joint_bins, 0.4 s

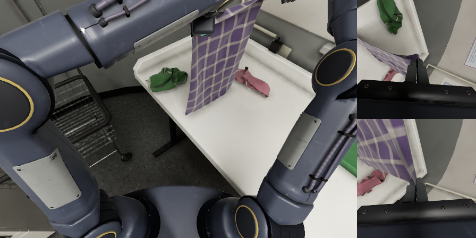R joints -2 35 -10 32 11 72 -124, 690 -287 448, 67 29 -69, 63 26 73, 2. L joints -46 29 9 70 -59 71 151, 527 -50 448, 77 4 -64, 64 3 77, 2. Torso joints 529. Base. Head 0 56. Camera 44 -1 680, 56 0 -83, 0 -100 0

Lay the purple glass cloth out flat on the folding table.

130 113 129 157 128 116 119 0 122 125 128 142 127 127 140 0 128 128 128 128 128 128
